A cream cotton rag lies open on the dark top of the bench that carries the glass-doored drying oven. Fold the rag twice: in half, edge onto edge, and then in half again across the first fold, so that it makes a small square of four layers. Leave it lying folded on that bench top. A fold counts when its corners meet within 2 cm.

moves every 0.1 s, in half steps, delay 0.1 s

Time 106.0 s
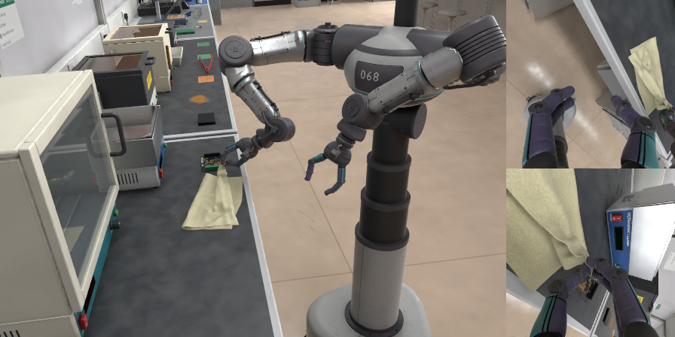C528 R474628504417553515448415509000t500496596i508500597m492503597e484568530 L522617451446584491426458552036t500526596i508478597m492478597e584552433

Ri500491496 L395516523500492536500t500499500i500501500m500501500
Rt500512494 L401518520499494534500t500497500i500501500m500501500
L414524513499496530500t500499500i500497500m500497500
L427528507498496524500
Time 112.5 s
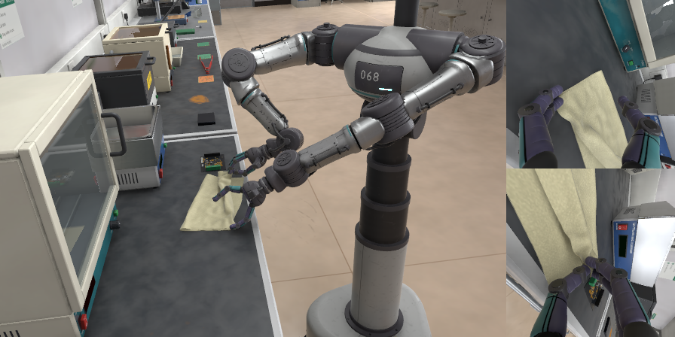C528 R479634502412547507453412504000t500497596i508500597m492503597e486575524 L477633452415550485450429550060t500536596i508465597m492465597e563587462

R506502503500500502500
hold
hold
R504502502
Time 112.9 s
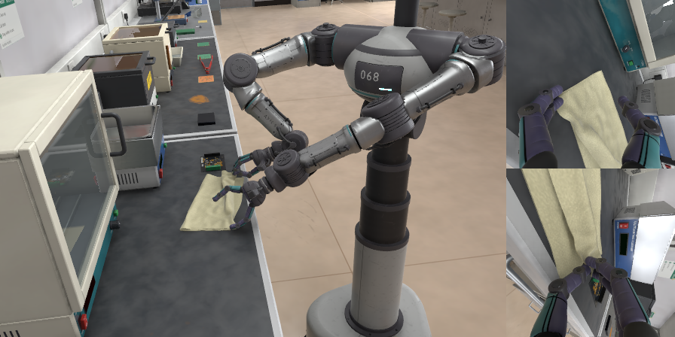C528 R481635502411545507455411503000t500497596i508500597m492503597e486577522 L477633452415550485450429550060t500536596i508465597m492465597e563587462

R510506505500500498500
R511508507
R511506507498500498500t500511494i500492496
Rt500506496i500497498m500496497
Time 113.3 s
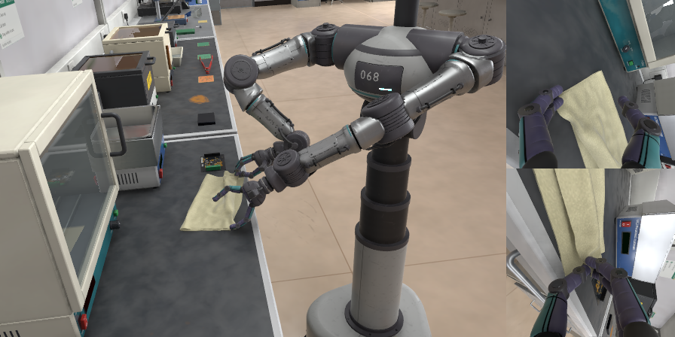C528 R482636503412546507454411503000t500497596i508500597m492503597e487578522 L477633452415550485450429550060t500536596i508465597m492465597e563587462

Rt500497499i500506500m500504499
R500500500t500491500i500512500m500509500
Rt500490500i500513500m500510500
Rt500492500i500510500
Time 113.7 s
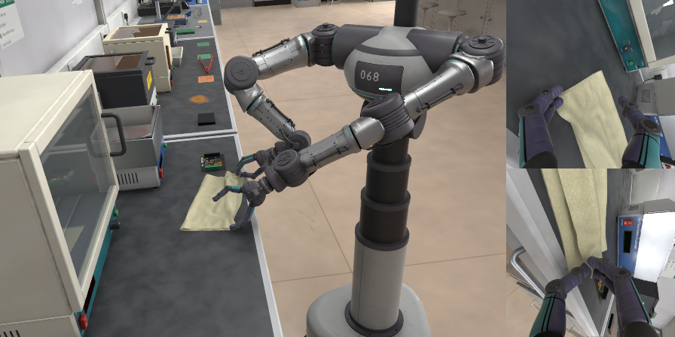C528 R483637504412547506453412504000t500494596i508504596m492506596e487578522 L477633452415550485450429550060t500536596i508465597m492465597e563587462

Ri500505500
Rt500499500i500501500m500501500
hold
R500498500
R502494500
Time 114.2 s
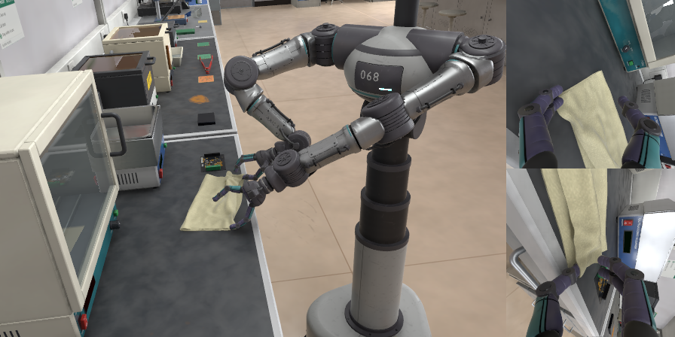C528 R483637504412547506453412504015t500486596i508513596m492513596e487578522 L477633452415550485450429550060t500536596i508465597m492465597e563587462

R514492501500500498500m500501500
R526492503502500496500t500498500i500502500m500502500
R526486501505498490500t500494500i500506500m500506500
R518478500508496485500t500491500i500509500m500509500
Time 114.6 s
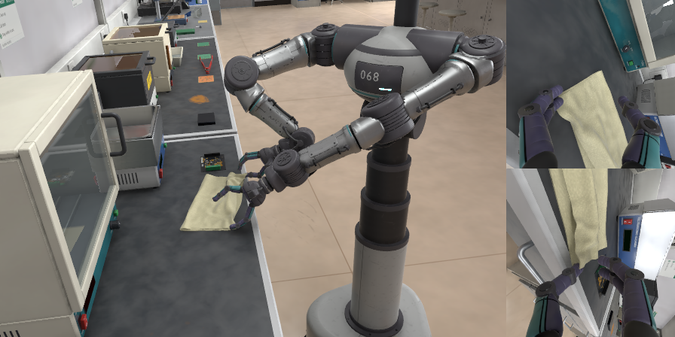C528 R487635504414550507450413502019t500484596i508515596m492515597e487578522 L477633452415550485450429550060t500536596i508465597m492465597e563587462

R504470498515492475500t500489500i500511500m500511500
R492464495519488468500t500489500i500512500m500512500
R487466493522482464500t500489500i500512500m500512500
R483474492524478466500t500488500i500512500m500512500
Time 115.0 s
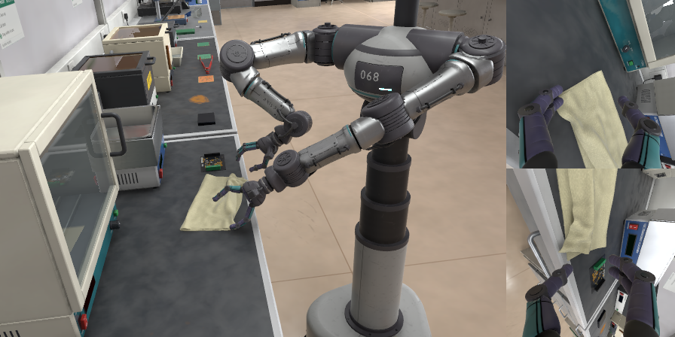C528 R487629503424564507435425489042t500473596i508526597m492526597e485570526 L477633452415550485450429550060t500536596i508465597m492465597e563587462

R475486491527470469500t500488500i500512500m500512500
R467496491531464469500e498474542
R465500490533460469500t500495500i500505500e498480538
R465502488531456471500
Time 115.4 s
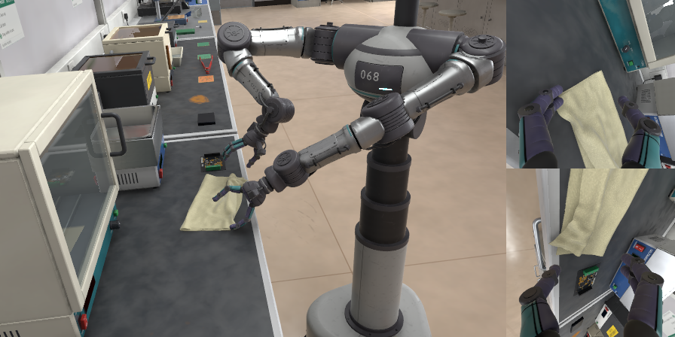C528 R481627501440579507426447458067t500460596i508539597m492539597e483561536 L477633452415550485450429550060t500536596i508465597m492465597e563587462

R463504488527454471500
R463502488525452470500
R463502488523450472500
R465504488521450472500
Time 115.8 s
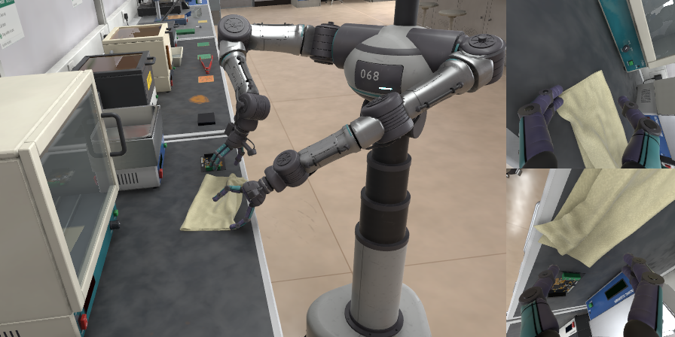C528 R472628498458591506441478423070t500459596i508540597m492540597e484557540 L477633452415550485450429550060t500536596i508465597m492465597e563587463

R465502488517450472500
R467502491515452475500
R475502493510462481500
R484500494505474486500
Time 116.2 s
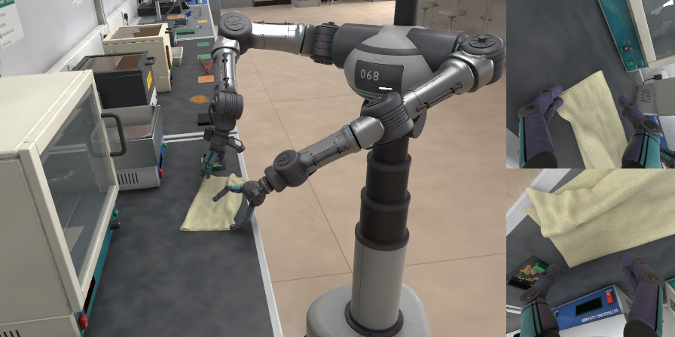C528 R466629496474596504467495406070t500459596i508540597m492540597e484556540 L477633452415550485450429550060t500536596i508465597m492465597e563587463

R492500497
R498500500502496498500e500506502
hold
hold
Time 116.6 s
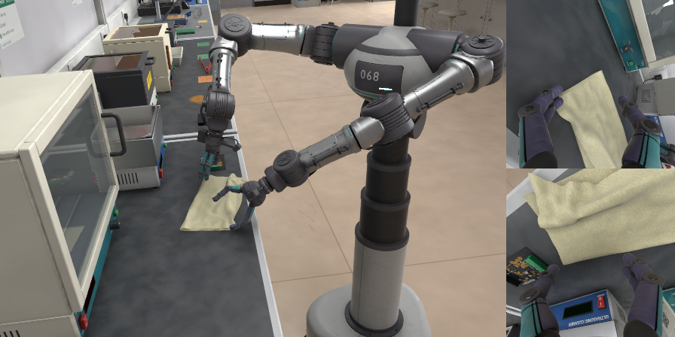C528 R465629496476597504472498404070t500459596i508540597m492540597e484556540 L477633452415550485450429550060t500536596i508465597m492465597e563587462

hold
hold
R498516500
R494532501
R492538501
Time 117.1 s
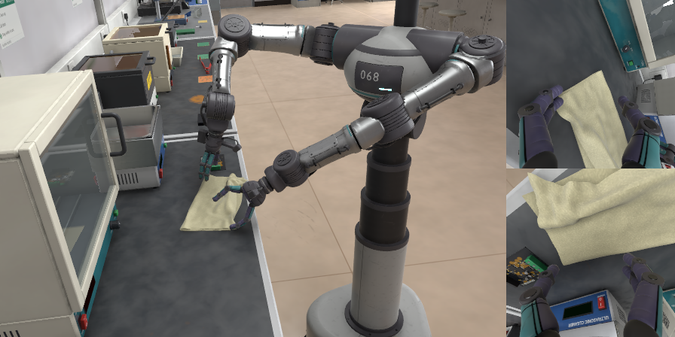C528 R465630496476597505473498404070t500459596i508540597m492540597e483557539 L477633452415550485450429550060t500536596i508465597m492465597e563587462

R492538501
R490530501500498500500
R488520503
R486510503500494500500
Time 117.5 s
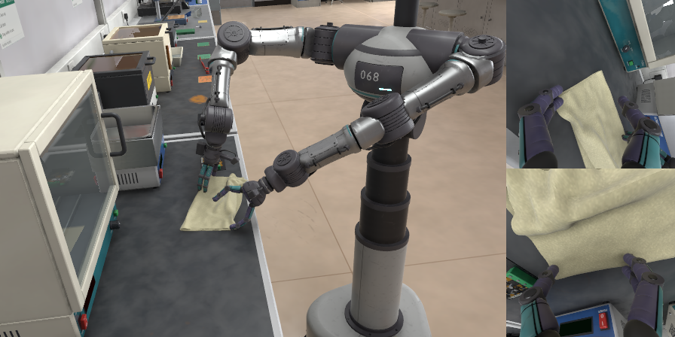C528 R462638496476597505473498404070t500459596i508540597m492540597e483561536 L477633452415550485450429550060t500536596i508465597m492465597e563587462

R484502500500492500500
R484500500500492500500
R484500502500490500500
R484498502500490500500
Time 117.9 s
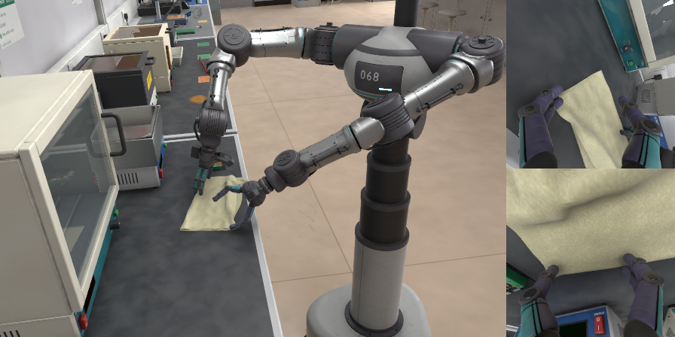C528 R459639496476597503478498403070t500459596i508540597m492540597e483562535 L477633452415550485450429550060t500536596i508465597m492465597e563587462

R486498503500492500500
hold
R498500500
hold
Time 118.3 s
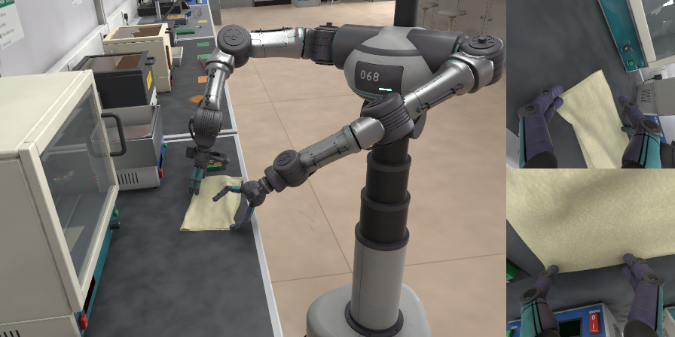C528 R456639497476597502483498401070t500459596i508540597m492540597e483563536 L477633452415550485450429550060t500536596i508465597m492465597e563587462

hold
R500480500t500502500i500499500m500498500 L504486500
R502460496t500506500i500495500m500495500 L512472501
R512454477499496492500t500509500i500492500m500492500 L534468501
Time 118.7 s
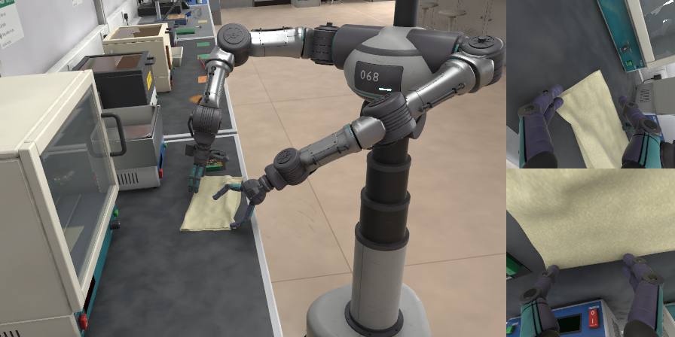C528 R456635496476597502483498401066t500461596i508539597m492538597e483560537 L478631452415550485450429550060t500536596i508465597m492465597e564584457

R520456458498494482500t500510500i500490500m500490500 L556472502
R526460440498494476500t500508500i500490500m500490500e503498470 L574476504
R531466433499492474500t500506500i500495500m500495500 L588480507
R528476445498492478500t500504500i500496500m500496500 L594482508
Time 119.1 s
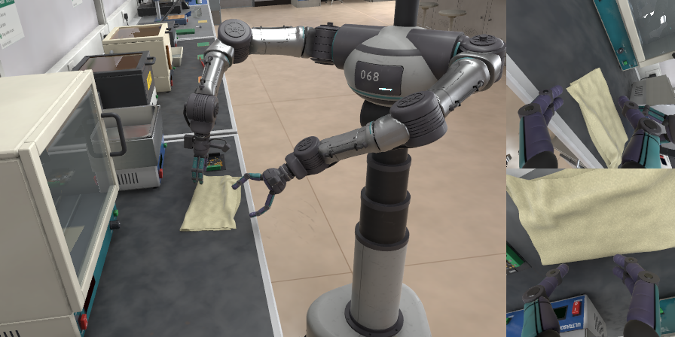C528 R462627485492600500488499401045t500471596i508528597m492528597e484559531 L493625453415550485450429549060t500536596i508465597m492465597e576580440

R520484460498494484500t500498500i500496500m500496500 L594482508
R510492481t500495500i500499500m500499500 L586484509
R503498494500500498500t500499500i500499500m500499500 L578486508
L558490506
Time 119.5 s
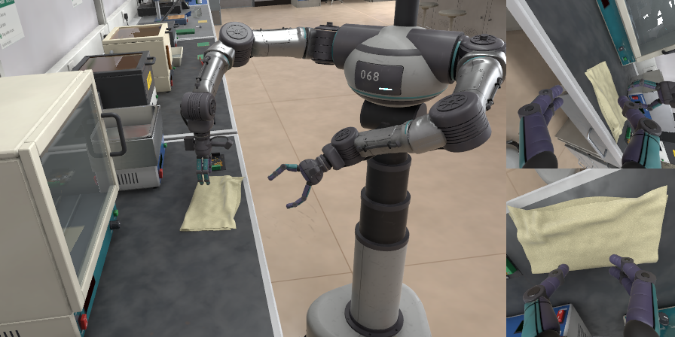C528 R465625479500600499490499400045t500469596i508526597m492525597e485559526 L512622454415550485450429550060t500536596i508465597m492465597e589578430

Rt500506500i500496500m500496500 L538494502
Rt500501500i500499500m500500499 L518496502
Rm500501500 L506498503
Rt500501500i500501500
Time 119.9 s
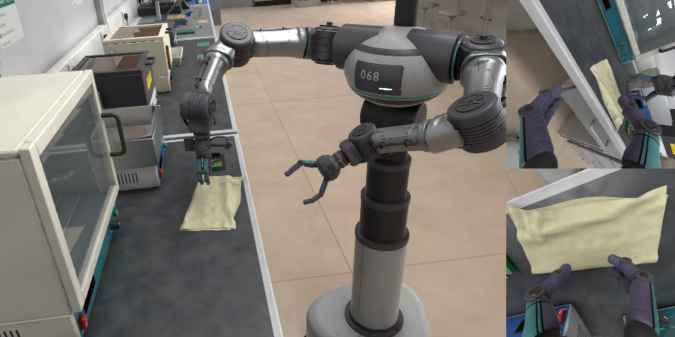C528 R465625479500600499490499400040t500473596i508524597m492524596e485559526 L517621454415550485450429550060t500536596i508465597m492465597e592577428

Ri500501500
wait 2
R504516500
R510534501
R512546499
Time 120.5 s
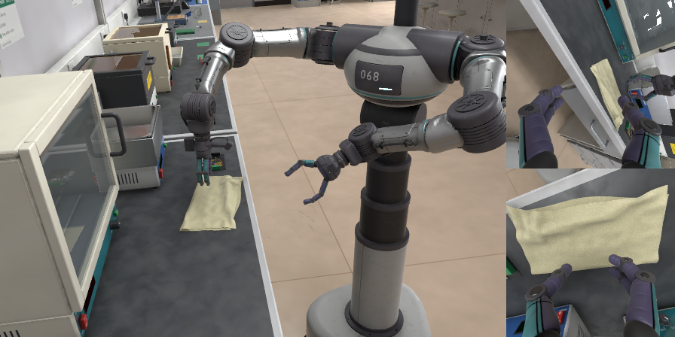C528 R465627479500600499490499400040t500474596i508525597m492525597e485561526 L517621454415550485450429550060t500536596i508465597m492465597e592577428

R512550499
R510542499
R506532499
R502526500
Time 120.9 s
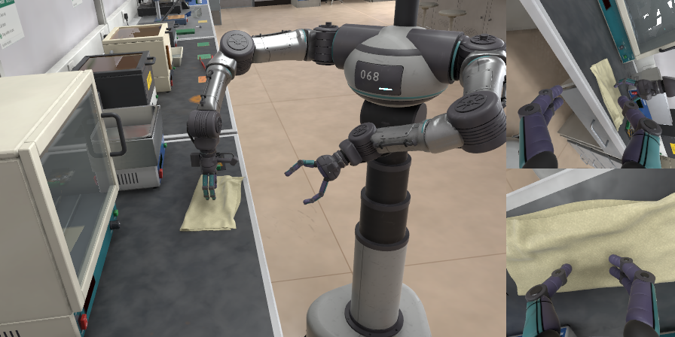C528 R467636479500600500490499400040t500474596i508525597m492525597e485564524 L517621454415550485450429550060t500536596i508465597m492465597e592577428

R502522500
hold
R500504502
Ri500501500
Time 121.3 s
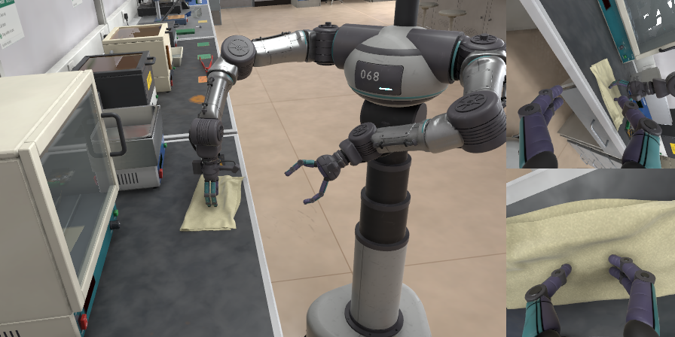C528 R467640479500600499490499400040t500474596i508525597m492525597e485567522 L517621454415550485450429550060t500536596i508465597m492465597e592577428

hold
Rt500502500i500498500m500498500
Rt500505500i500495500m500495500
hold
Rt500505500i500495500m500495500
Rt500505500i500495500m500495500
R502504500t500505500i500495500m500495500
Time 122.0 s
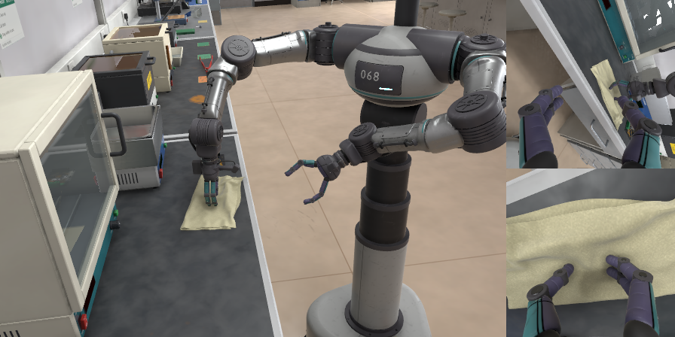C528 R467640479500600499490499400034t500476596i508521597m492522597e485567522 L517621454415550485450429550060t500536596i508465597m492465597e592577428

Rt500505500i500495500m500495500
Rt500505500i500495500m500495500
Rt500505500i500496500m500495500
Rt500505500i500496500m500495500
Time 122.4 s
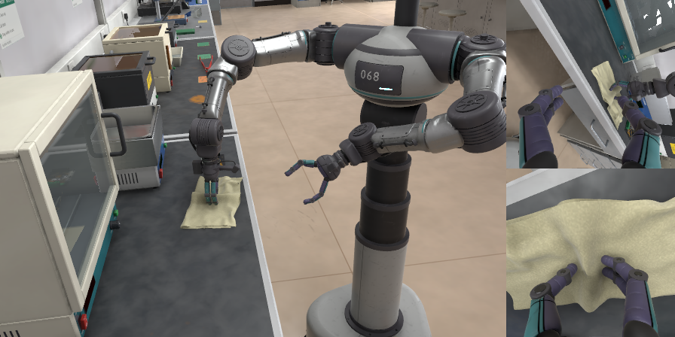C528 R468640479500600499490499400024t500480596i508516596m492516597e485567522 L517621454415550485450429550060t500536596i508465597m492465597e592577428

Rt500505500i500496500m500495500
Rt500505500i500496500m500495500
Rt500505500i500496500m500496500
Rt500505500i500496500m500496500
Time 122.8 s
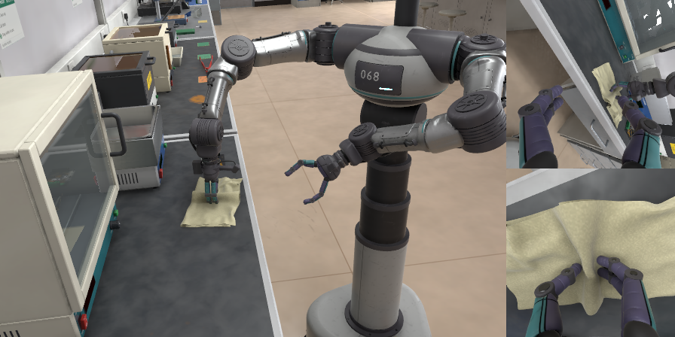C528 R468640479500600499490499400014t500485596i508511596m492511597e485567522 L517621454415550485450429550060t500536596i508465597m492465597e592577428

Rt500504500i500496500m500496500
Rt500504500i500496500m500496500
Rt500504500i500496500m500496500
Rt500504500i500496500m500496500
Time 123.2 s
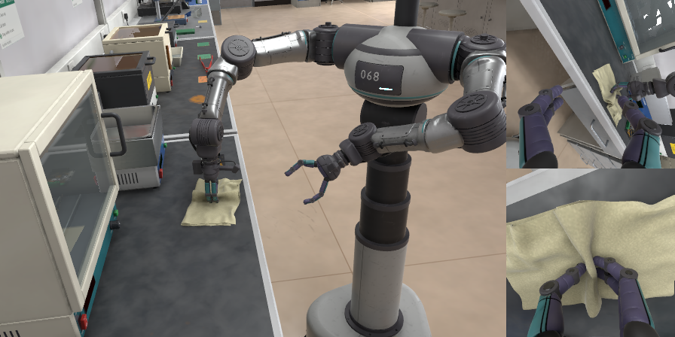C528 R468640479499600499490499400005t500491596i508507596m492507597e485567522 L517621454415550485450429550060t500536596i508465597m492465597e592577428

Rt500505500i500496500m500495500
Rt500501500i500495500m500495500
Ri500495500m500494500
R500506502t500500499i500494499m500493499
Rt500503499i500496499m500497499
Rt500509497i500495497m500494497
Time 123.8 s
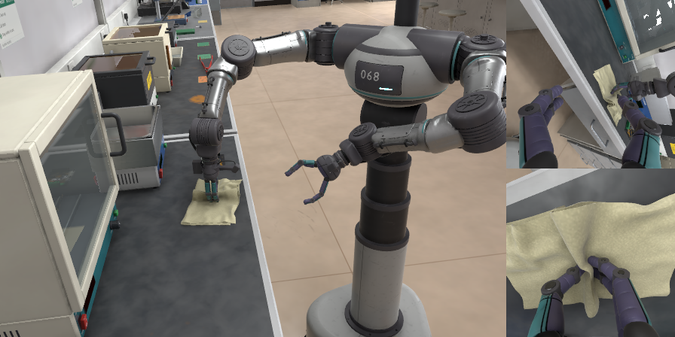C528 R467640479499600499490499400001t500490597i508502597m492503597e485567522 L517621454415550485450429550060t500536596i508465597m492465597e592577428

Rt500514494i500492495m500491495
Rt500517492i500489494m500488494
Rt500516492
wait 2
R500488500m500489494
R500466500t500515493
R500446500498498500500i500490495e496472524
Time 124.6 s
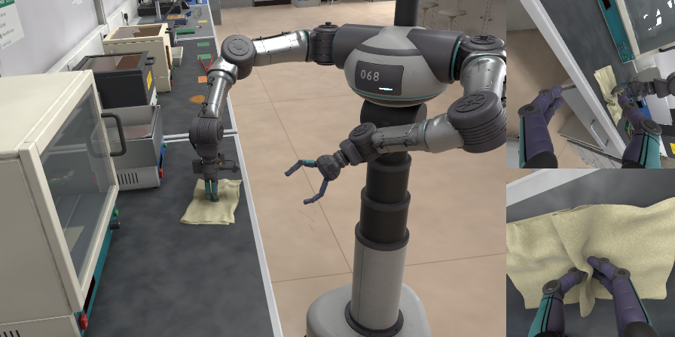C528 R467639479500600499490499400000t500492596i508502597m492502597e485566523 L517621454415550485450429550060t500536596i508465597m492465597e592577428

R500434500496498500500t500513493e495468526
R500428498m500491495e498468524
R501428494496498498500e500468518
R500430482490492499500e501474510
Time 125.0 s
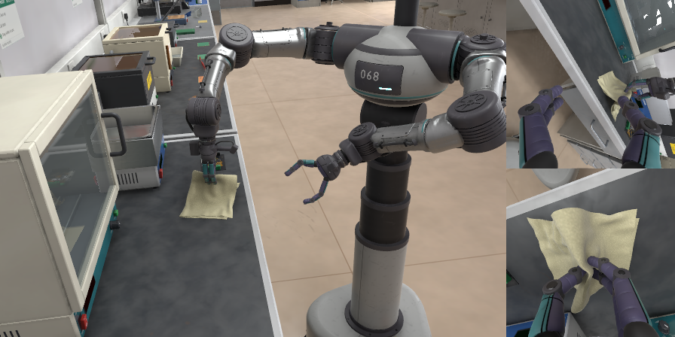C528 R467626479500600498491498400000t500492596i508502597m492502597e484559527 L517621454415550485450429550060t500536596i508465597m492465597e592577428

R497432470484488498500
R496436457476484500500
R498444445472482499500
R498464441468482501500
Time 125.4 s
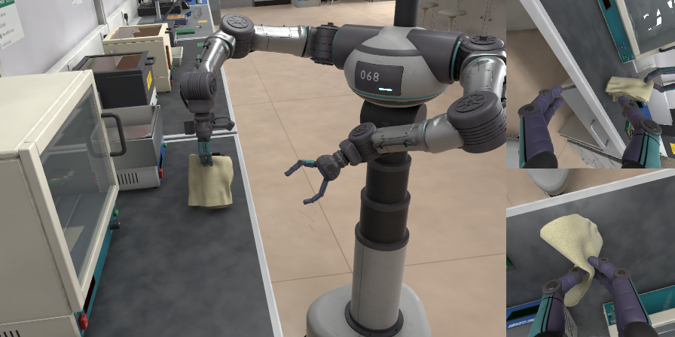C528 R467611472501599486500486401000t500492596i508502597m492502596e485554529 L517621454415550485450429550060t500536596i508465597m492465597e592577428

R500484444468486501500
R501498454472492499500
R501504466480496500500
R502504482488498501500
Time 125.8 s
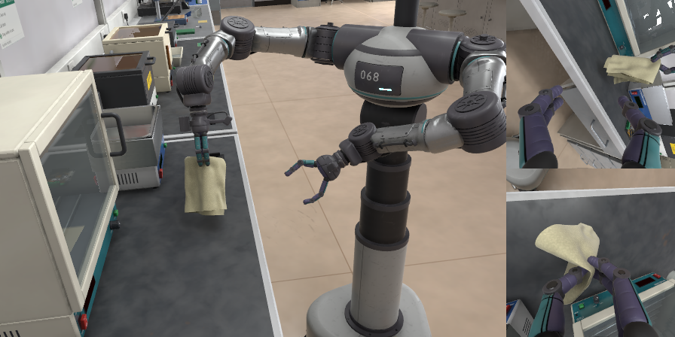C528 R467606459504593463510462408000t500493596i508502597m492502597e485556526 L517621454415550485450429550060t500536596i508465597m492465597e592577428

R501502494496498500500
hold
R502500500500500500500
hold
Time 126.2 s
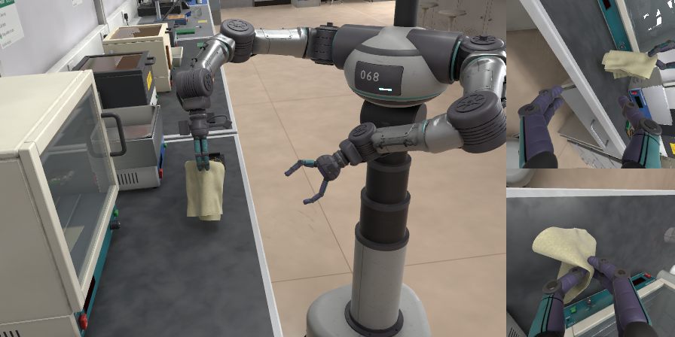C528 R467607458505591460511460409000t500493596i508502597m492502597e485557526 L517621454415550485450429550060t500536596i508465597m492465597e592577428

R500498502
hold
hold
hold
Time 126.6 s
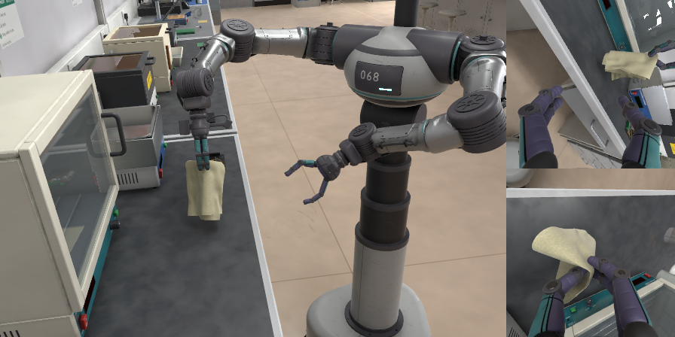C528 R467607458505591460511459409000t500493596i508502597m492502597e485557526 L517621454415550485450429550060t500536596i508465597m492465597e592577428

hold
hold
hold
hold
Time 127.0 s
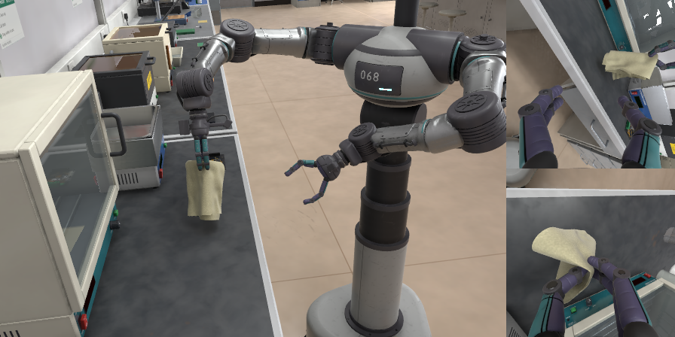C528 R467607458505591460511459409000t500493596i508502597m492502597e485557526 L517621454415550485450429550060t500536596i508465597m492465597e592577428

hold
hold
hold
hold
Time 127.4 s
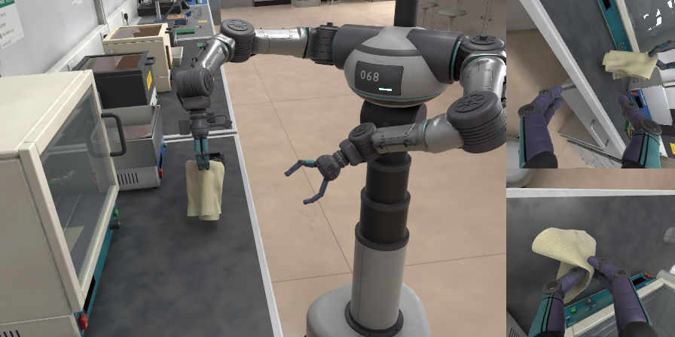C528 R467607458505591460511459409000t500493596i508502597m492502597e485557526 L517621454415550485450429550060t500536596i508465597m492465597e592577428

hold
hold
hold
hold
